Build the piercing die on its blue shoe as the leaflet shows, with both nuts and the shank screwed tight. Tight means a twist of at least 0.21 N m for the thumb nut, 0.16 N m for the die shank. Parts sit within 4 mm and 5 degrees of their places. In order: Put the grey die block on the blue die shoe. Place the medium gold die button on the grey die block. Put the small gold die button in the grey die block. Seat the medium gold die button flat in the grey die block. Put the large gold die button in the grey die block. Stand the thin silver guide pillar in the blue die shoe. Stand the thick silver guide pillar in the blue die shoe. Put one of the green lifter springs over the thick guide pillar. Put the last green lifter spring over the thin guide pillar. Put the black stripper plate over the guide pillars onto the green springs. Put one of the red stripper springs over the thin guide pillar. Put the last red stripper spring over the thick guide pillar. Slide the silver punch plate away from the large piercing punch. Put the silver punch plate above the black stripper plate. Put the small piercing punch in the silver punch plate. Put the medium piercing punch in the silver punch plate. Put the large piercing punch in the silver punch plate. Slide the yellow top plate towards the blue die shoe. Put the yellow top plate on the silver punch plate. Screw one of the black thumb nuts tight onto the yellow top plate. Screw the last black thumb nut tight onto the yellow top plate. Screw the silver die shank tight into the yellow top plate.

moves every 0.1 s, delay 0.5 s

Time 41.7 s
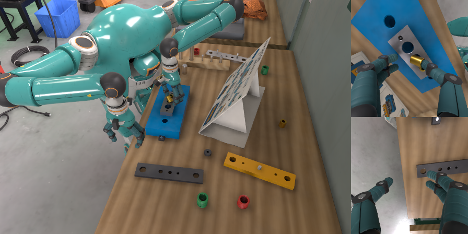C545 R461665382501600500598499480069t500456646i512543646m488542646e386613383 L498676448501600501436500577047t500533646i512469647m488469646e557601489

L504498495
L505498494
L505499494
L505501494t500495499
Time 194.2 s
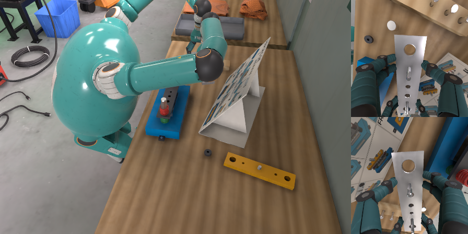C545 R533665469500600501400500491048t500467645i512532647m488532646e516606392 L530665502498600501600502509047t500532645i512467646m488467646e499591565

B492500464
B495500475
B497500486
hold
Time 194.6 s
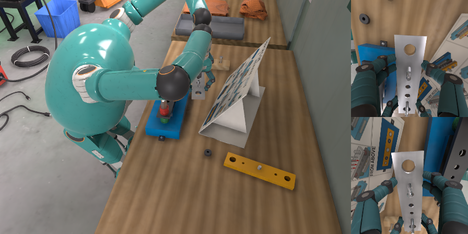C545 R523664447500600501401500511048t500467645i512532647m488532646e493606376 L526665480499600501599501489047t500532645i512467646m488467646e509591548

hold
hold
hold
hold
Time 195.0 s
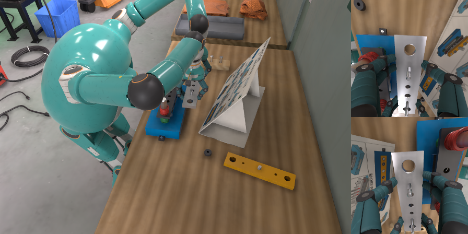C545 R517664437500600501402500521048t500467645i512532647m488532646e482606370 L523665470499600501598501480047t500532645i512467646m488467646e512591541

R499496500 L499495500
R499493500 L499493500
R499488500 L499488500
R498484500 L498484500
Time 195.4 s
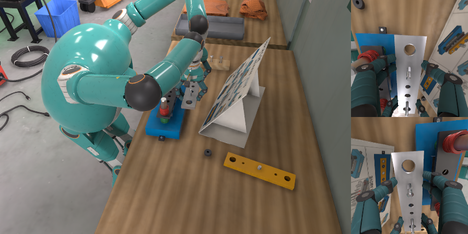C545 R517664437500600501402500521048t500467645i512532647m488532646e482606370 L523665470499600501598501480047t500532645i512467646m488467646e512591541

R495479499 L494479500
R491476499 L490476499
R485473498 L484473498
R480472497 L479472497
